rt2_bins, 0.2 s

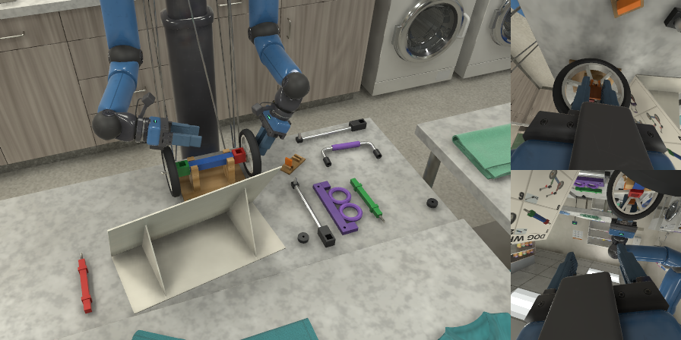R 464 -83 236, 16 96 -24, -94 8 -33, 72. L 399 111 99, 3 -47 -88, 100 7 0, 23. Base. Camera 1489 -206 1062, -71 20 -68, 27 96 0

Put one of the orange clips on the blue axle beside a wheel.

0 128 128 128 128 128 128 60 128 128 128 128 128 128 163 128 128 128
